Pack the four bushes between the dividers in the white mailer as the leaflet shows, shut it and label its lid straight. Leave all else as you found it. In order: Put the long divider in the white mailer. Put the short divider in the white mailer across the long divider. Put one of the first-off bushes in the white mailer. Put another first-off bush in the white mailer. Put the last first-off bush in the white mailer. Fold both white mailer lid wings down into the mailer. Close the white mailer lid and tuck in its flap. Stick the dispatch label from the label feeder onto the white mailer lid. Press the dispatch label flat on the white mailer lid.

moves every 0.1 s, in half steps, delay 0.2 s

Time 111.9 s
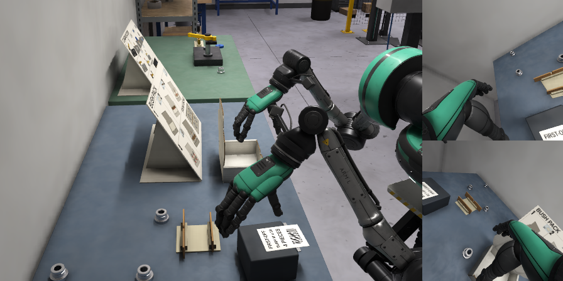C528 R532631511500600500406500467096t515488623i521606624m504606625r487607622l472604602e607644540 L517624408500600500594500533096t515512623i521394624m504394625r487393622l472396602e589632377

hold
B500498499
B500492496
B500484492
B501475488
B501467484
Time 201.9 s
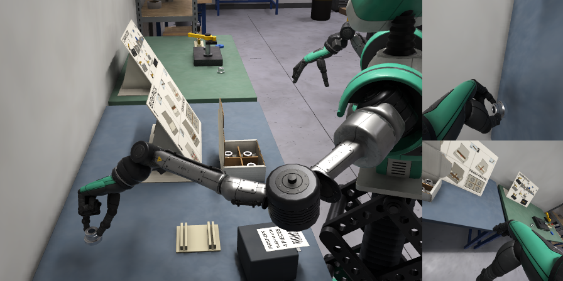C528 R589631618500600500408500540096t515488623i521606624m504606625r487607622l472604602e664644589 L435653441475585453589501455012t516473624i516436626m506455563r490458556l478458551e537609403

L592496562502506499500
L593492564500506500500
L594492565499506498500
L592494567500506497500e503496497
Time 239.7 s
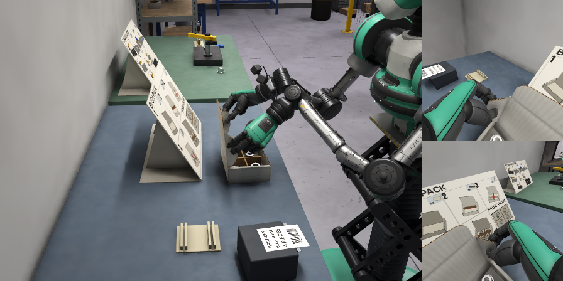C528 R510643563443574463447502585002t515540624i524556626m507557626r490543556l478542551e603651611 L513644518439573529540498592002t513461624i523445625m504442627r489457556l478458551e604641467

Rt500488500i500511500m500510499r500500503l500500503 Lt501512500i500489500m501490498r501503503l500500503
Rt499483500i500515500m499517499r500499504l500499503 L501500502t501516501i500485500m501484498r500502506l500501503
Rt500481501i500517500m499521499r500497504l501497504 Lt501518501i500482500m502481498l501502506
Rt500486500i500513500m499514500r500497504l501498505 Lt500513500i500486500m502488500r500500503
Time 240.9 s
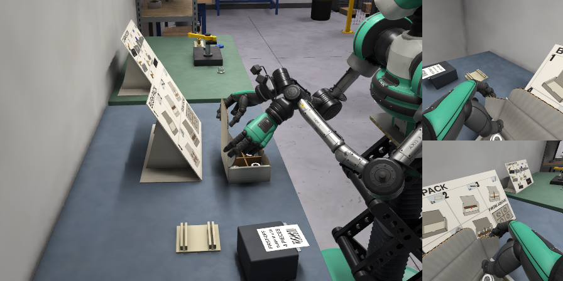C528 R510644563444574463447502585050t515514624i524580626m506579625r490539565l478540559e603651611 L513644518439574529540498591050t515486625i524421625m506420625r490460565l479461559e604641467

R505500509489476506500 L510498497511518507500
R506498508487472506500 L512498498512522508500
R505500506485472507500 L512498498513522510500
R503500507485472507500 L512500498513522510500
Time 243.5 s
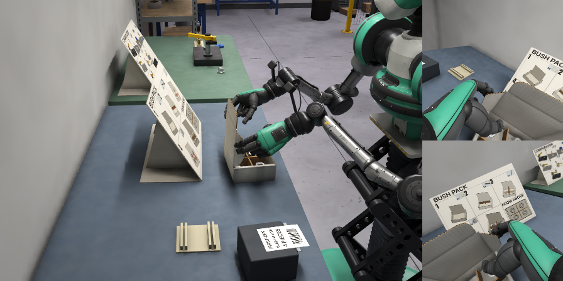C528 R518643563456558431419507558051t515514624i524580626m506581625r490540566l478540559e620654628 L523644522441558557566493575050t515486625i524421625m507420625r490460566l479461560e620643452

R509500485m500497500 L508502517m500503500
R506500485m500497499 L505500516
R504502486500500503500m500497499 L504498515
R504502489m500497499 L500498513500500503500
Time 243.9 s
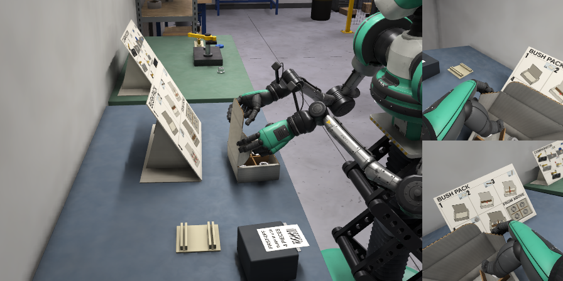C528 R521643560455557431419506558051t515514624i524580626m506580626r490540566l478540559e621655626 L525644525441557556566494575050t515486625i524421625m506421625r490460566l479461560e620645455

R505502491 L500498513
R504498492500498503500 L500500510500500503500
R502498490 L501500507
L501502504m500500499
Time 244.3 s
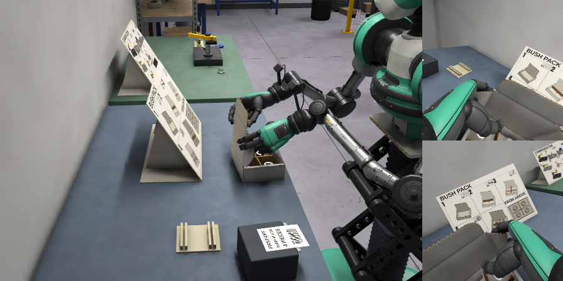C528 R521643557454557431419505558050t515514624i524580626m506579625r490540566l478540559e621655625 L525644528440557556566495575049t515486625i524421625m506422625r490460566l479461560e620646457

R502500496498500501500m499497500 L501500504501500502500m500499500
L500500503m500499500
hold
Rm500497500
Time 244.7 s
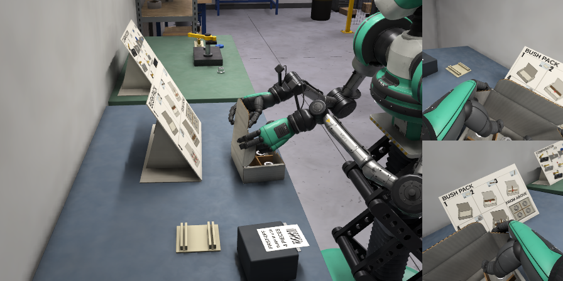C528 R522643556454556431418504557051t515514624i524580626m506580625r490540566l478540559e622656625 L525644529439556557566496575049t515486625i524421625m506422625r490460566l479461560e620646457

hold
Lm500499500
R497500500m500496500 L497500500
R493498498500502500500 L493500501
R487498497500504500500 L486500499500502500500
R482500497500504500500 L480498498500504500500e488490494
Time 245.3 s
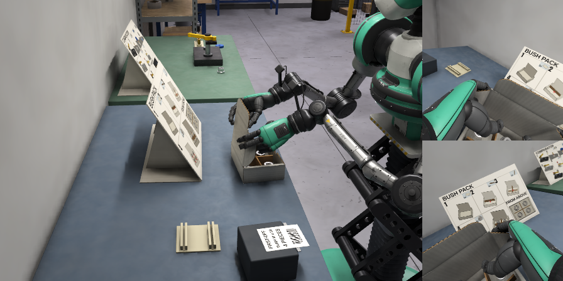C528 R521643556454555431418504558050t515514624i524580626m506579625r490540566l478540559e621656625 L525644529439556556566496575050t515486625i524421625m506420625r490460566l479461560e619646457

R479500499500504500500m501497500 L473500499500506500500
R479500499500506500500e482498491 L467502501500506500500r500499501
R474500500500508500500m500501500 L464500500500506500500m500502500r500499502
R473498499500506500500m500503500 L464500500500506500500
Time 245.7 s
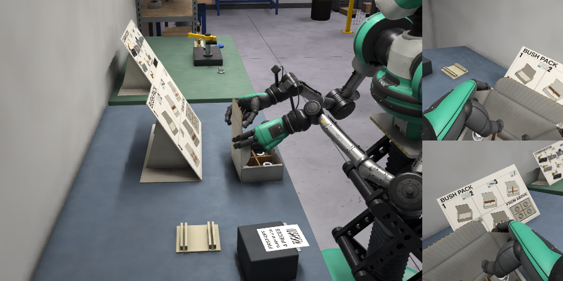C528 R517643556451556433420504560049t515514624i524580626m507576626r490540566l478540559e618656622 L520643529441556558568496573051t515486625i524421625m506419625r490461565l479461560e617644457

R472500500500506500500 L463500499501506502500m500502501r500498502
R473500501500506500500m500502500 L466502499501506502500r500498502
R478500502500506500500 L470502498501506502500m500503500r500498503
R483498501500506500500 L476502499
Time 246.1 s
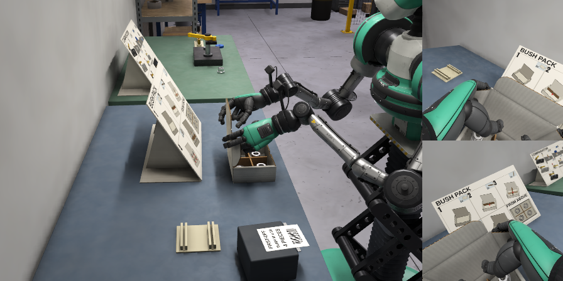C528 R512643556449556435423504564051t515514624i524580626m507579626r490540566l478540559e616655620 L514643529444556561571496570051t515486625i524421625m507419626r491461565l479461560e614643458

R487500500r500500501 L482502499498504501500m499504500r499498503
R490502500 L487502500r499497503
L492502499r499497503
L497500500501500502500
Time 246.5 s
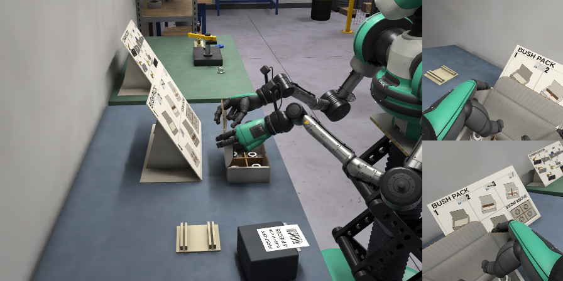C528 R509643556447556436425504566051t515514624i524580626m506580626r490540566l478540559e613655617 L509643529446556562574496568050t515486625i524421625m506420626r490460565l479461560e611642458

Lr499498504
hold
Lm499504499
Lr499497504
hold
R497502500r500500499 Lm500503500
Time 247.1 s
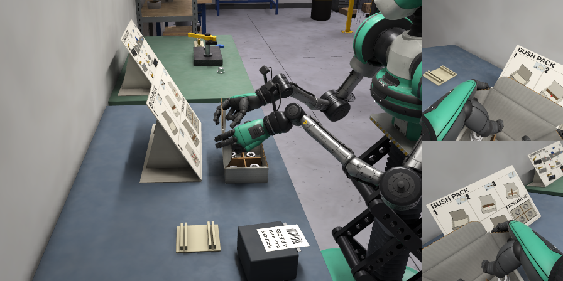C528 R509643557447556436425504566051t515514624i524580626m506580626r490540567l478540559e613655617 L509643529446556563574496568050t515486625i524421625m506421625r490460566l479461560e611642458

hold
hold
R500498500
hold
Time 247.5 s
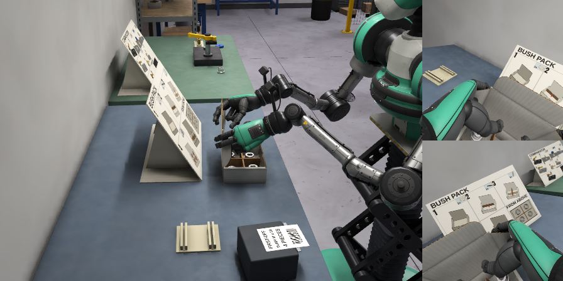C528 R508643557447556436425504566051t515514624i524580626m506580626r490540566l478540559e613655617 L509643529446556563574496568050t515486625i524420625m506421625r490460567l479461560e611642458

R503494503 L502498496
R506488511 L507496487r500497502e507492484
R509480518503498500500 L514494473
R510472522504494499500 L520492464m500502500
R506466521509486498500 L525492454r499498502
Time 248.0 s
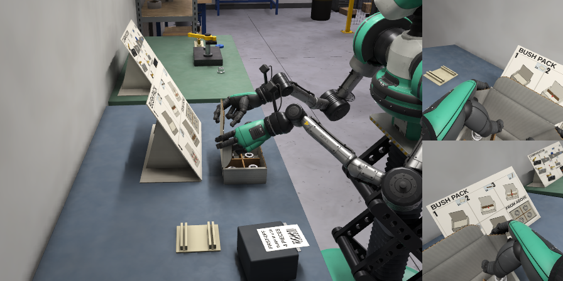C528 R509641559447556436425503566051t515514624i524580626m506580626r490540566l478540559e613654619 L510643527446556563574495568050t515486625i524420625m506421625r490459566l479461560e613641456

R499466514514476499500 L527490450503500500500r499499502
R492470506517472496500 L525488449509502498500
R488472502519470495500e456464535 L524488450516506495500e536474445
R486472499520468496500 L523488458522508492500
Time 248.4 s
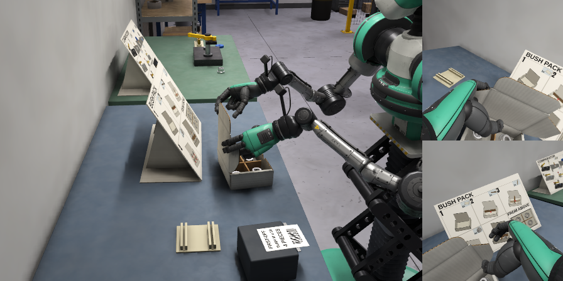C528 R510635561457562435416499554051t515514624i524580626m506580626r490540566l478540559e608650625 L515641517446554565574493567050t515486625i524420625m506420625r490459567l479461560e620639447

R486476499520468496500 L525488470528508490500
R486476496519468498500 L530484486530508489500r500500501
R488478494517468496500 L537484501530508489500
R489478493517470496500 L540486514528508490500m500505499
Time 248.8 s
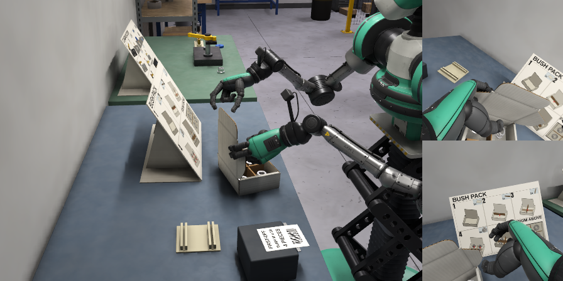C528 R507630561474573436406495534051t515514624i524580626m506580626r490540566l478540559e599642630 L521639511453544577576476560051t515486625i524420625m506419626r490458568l479461560e627634438

R491478492517470496500 L542486523528508490500
R490478488519472498500 L544488526527508491500
R489482480517472499500 L547490526527508491500r500500499e527492486
R493488472516474497500 L542492523522506492500m499506499
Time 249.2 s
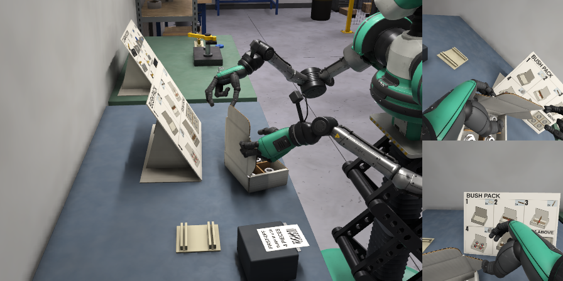C528 R505626559489581442401495512051t515514624i524580626m506580626r490540566l478540559e591635630 L529635515460531586576459550051t515486625i524420625m506419626r490459568l479461560e633633435

R496490473513478497500 L531492516518506493500r500501499
R499492480509484498500 L519494511512504496500r500501499
R500496490 Lr500501499
L503498503m500504499
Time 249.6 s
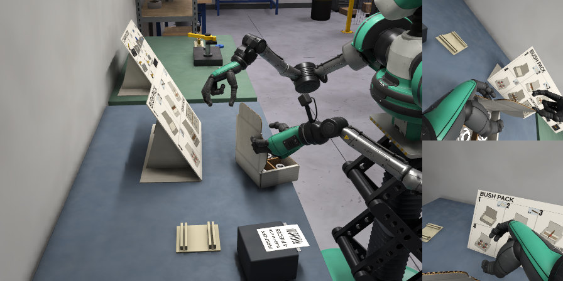C528 R505625555498586449400496497051t515514624i524580626m506580626r490540566l478540559e586631627 L536634518464521591576450542050t515486625i524420625m506421626r490459567l479461560e636632434

hold
Lr500500499
Lm501503499
R501498502
R504490505500496500500
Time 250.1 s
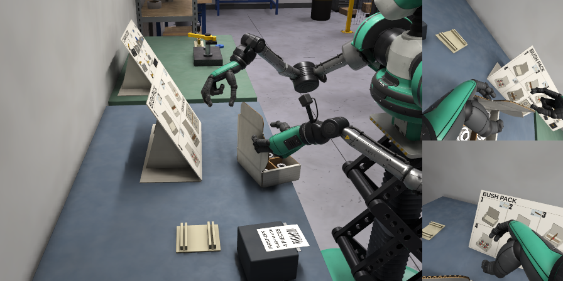C528 R505625554499586450400496495051t515514624i524580626m506580626r490540566l478540559e585630626 L536634519464521591576449541049t515486625i524420625m506422625r490460566l479461560e637632434

R508480507500492500500
R515470506501486502500 Lm500502499
R523466502500482503500 Lr500500501
R531470490498478501500
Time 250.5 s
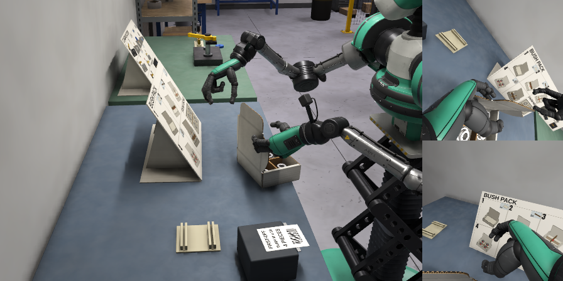C528 R506621555502587450401496490051t515514624i524580626m506580626r490540566l478540559e584628627 L536634519464521591576449541050t515486625i524420625m507422625r490460565l479461560e637632434

R540482476498476501500 Lm500502500
R544492465500476503500
R544502462500478503500 Lm499502500
R538508467500482500500
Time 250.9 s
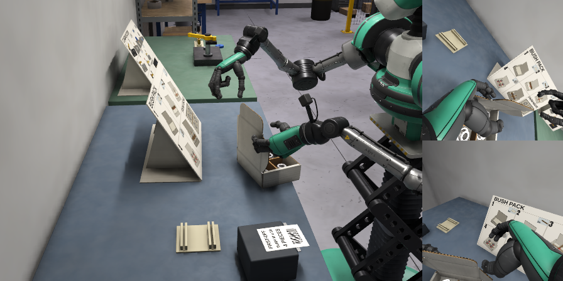C528 R513617552507586450403494476051t515514624i524580626m506580626r490540566l478540559e584628628 L536634519464521591576449541050t515486625i524420625m507421625r490460566l479461560e637632434

R528514475500486500500
R519522482500490500500 Lm500503500
R513528487500494500500
R509528492500496500500
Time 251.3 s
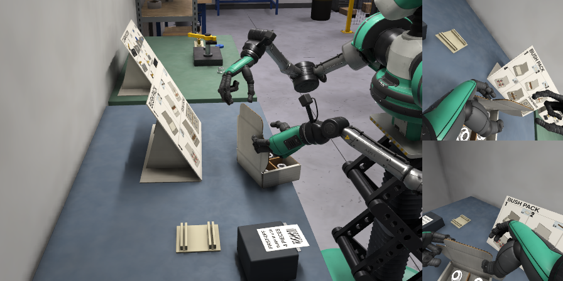C528 R520619546512587451407494465051t515514624i524580626m506580626r490540566l478540559e585630626 L536634519464521591576449541050t515486625i524420625m506420625r490460566l479461560e637632434

R507522497
R504512499498498501500
hold
Lr500499500
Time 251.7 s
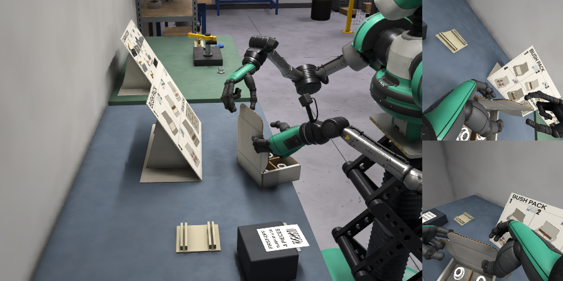C528 R522625544513587452408493462051t515514624i524580626m506580626r490540566l478540559e587632627 L536634519464521591576449541050t515486625i524420625m506421625r490460566l479461560e637632434

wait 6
Rt500505500i500495500m500495500
hold
Rt500505500i500494500m500495500 Lr500501500
Rt500504500i500494500m500494500
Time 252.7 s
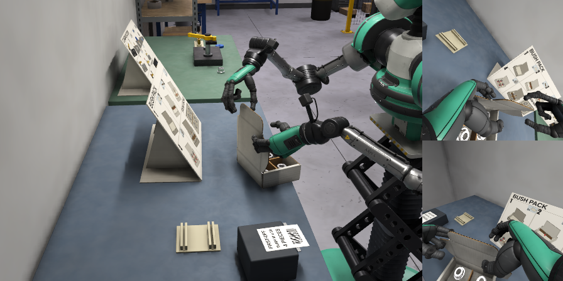C528 R522625544513586451408493462046t515516624i524577626m506577626r490540566l478540559e588633627 L536634519464521591576449541050t515486625i524420625m506421625r490459566l479461560e637632434

Rt500504500i500494500m500495500
Rt500504500i500494500m500494500
Rt500504500i500494500m500494500
Rt500504500i500494500m500494500
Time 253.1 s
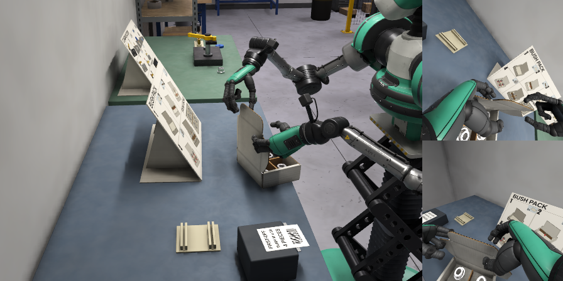C528 R522625544514586451408493462035t515521624i524571626m506571626r490540566l478540559e588633627 L536634519464521591576449541050t515486625i524420625m506421625r490460566l479461560e637632434

Rt500504500i500494500m500494500
Rt500504500i500494500m500494500 Lr499499500
Rt500505500i500494500m500494500
Rt500505500i500493500m500494500
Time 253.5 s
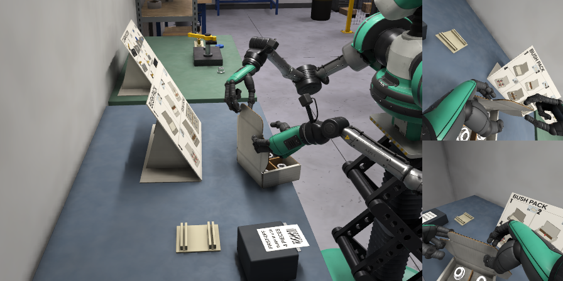C528 R522625544514586451408493462022t515526624i524562626m506563626r490540566l478540559e588633627 L536634519464521591576449541050t515486625i524420625m506421625r490460566l479461560e637632434

Rt500505500i500493500m500494500
Rt500505500i500493500m500494500
Rt499505500m500494499
Rt499505500 Lr500500501
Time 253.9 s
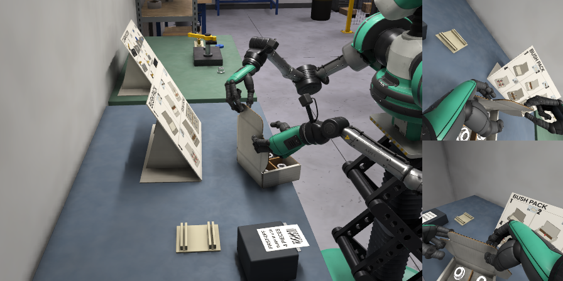C528 R522625544514586451408493462010t516531624i524555626m506557626r490540566l478540559e588633627 L536634519464521591576449541050t515486625i524420625m506421625r489460566l478461560e637632434

Rt500505500i499498499 Lr501500501
Rt500501500i499496499m500499500 Lm499502500
Rt501510496i498492497m499495497r500500499l501500499
Rt502519492i497488495m499491495r500500497l501500498 Lm500501500
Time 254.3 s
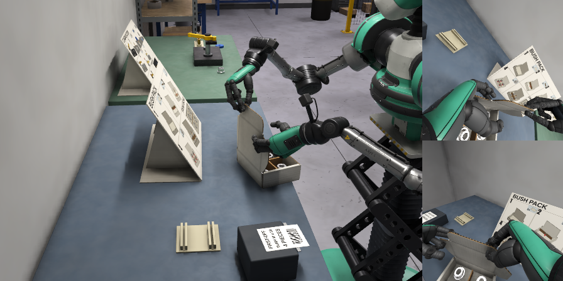C528 R522625544513586451408493462001t515536625i524551626m507552625r490540566l478540559e588633627 L536634519464521591576449541050t515486625i524420625m506421625r490460567l479461560e637632434

Rt503526489i495486494m499488493l501500497
Rr500500497
R496496501500500497500r500500497l500500498 L497498503502502499500r500500499
R491496502502502496500i500486494m497490495l500500498 L491496502502504499500
R484496503503504495500m497491495r500500497l500501498 L481496502502504496500m500501499r499500499
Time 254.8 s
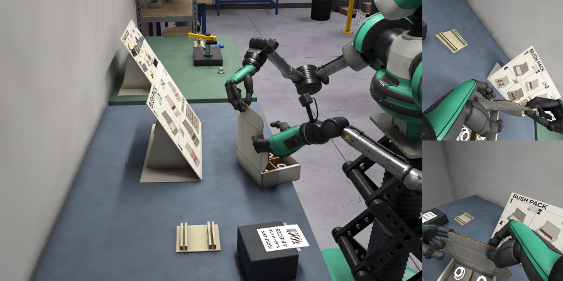C528 R522625544514586451408493462000t515537624i518549625m508549624r490540562l479540556e587633627 L536634519464521591576449541050t515486625i524420625m506421626r490460567l479461560e636632434

R480498504502506493500 L476496502502506493500
R475498504504508492500i502486494r500501497l500501498 L468496502504508492500
R472498507504510492500 L464498503504510492500
R469496510502510493500t503525489i500486494m502492496r500501498l500501498 L461496506504510492500
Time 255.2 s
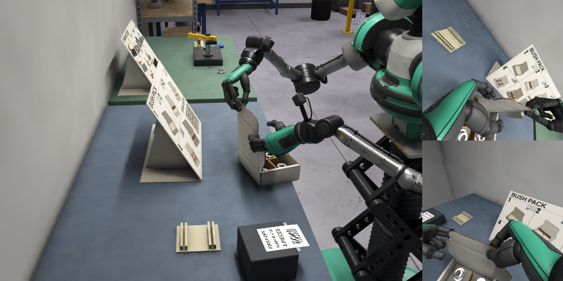C528 R519625544516586452407497464000t514537624i517549625m504549624r490540560l479541554e585631625 L533633519468520592575446538050t515486625i524420625m506421625r490460566l479461560e633632434

R469496512501510494500t500526489i496490496m502493496l500501498 L461498509502510493500r500500501
R473494514500512497500 L463498509500510497500m500500501
R477496516500512500500t499526488i495491496r500501499 L466500509499512498500
R478496518501512502500 L463498509500512500500
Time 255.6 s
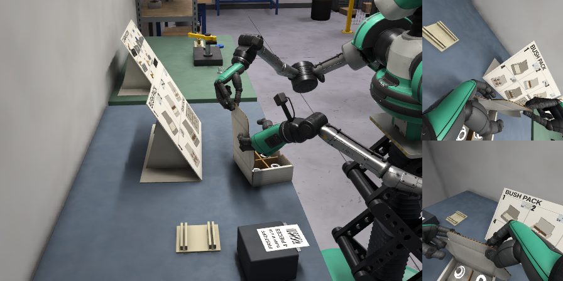C528 R512625547517586453404504471000t516536624i525549625m506549624r490541557l478542551e582628623 L524633521476520595575441531050t515486625i524420625m506421625r490460566l478461560e623632438

R477498516500512500500i496489495r499502499 L463498509500512500500
R476500514500512500500 L463500509500512500500
R477500513500512500500 L463498509498512501500r501500500
R479498512500512500500 L466498509498510501500
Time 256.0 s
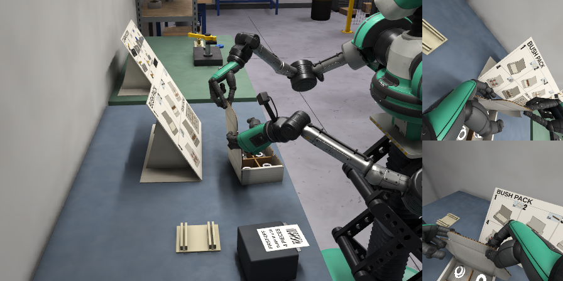C528 R507625550513586451402504480000t516536624i524549625m506549624r490542556l478542551e582627623 L517633523485520597577441524050t515486625i524420625m506421626r490460566l479461560e615632443

R482498512500510500500 L471500508500510500500
R486496511498510501500 L472500507500508500500
R488496510500508503500t499525489 L475500507500508500500m500501499
R489498509501506502500 L481500505500506500500m500500499
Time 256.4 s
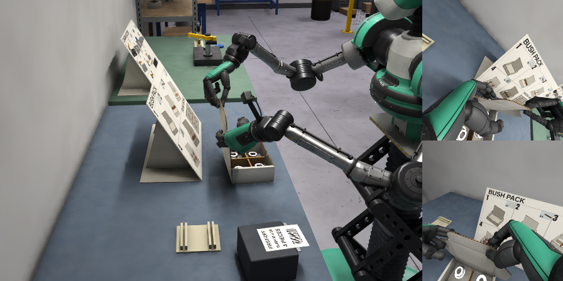C528 R502625552510586451401504487000t516537624i524550626m506549624r490543556l478542551e581626623 L511633525492520598579441518050t515486625i524420625m506420626r491460566l479461560e609631448

R492500506500506500500 L487500506500504500500r499499500
R494498505 L490500503500504500500
R497498503 L494498502
R498498501500500500500
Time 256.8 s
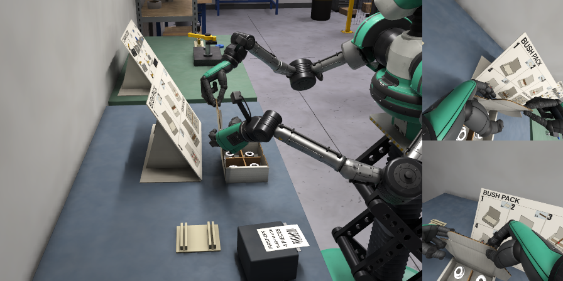C528 R500625554507586450400503493000t515537624i524550626m506550624r490543556l478542551e581626623 L507633526496520598579441515050t515486625i524420625m506420625r490460566l479461560e605631451

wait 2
Lm500501501
Lr500501500
Rt498524489 L502500499t500506500i500494500m500495500
L503498495t500512500i500489500m500487500
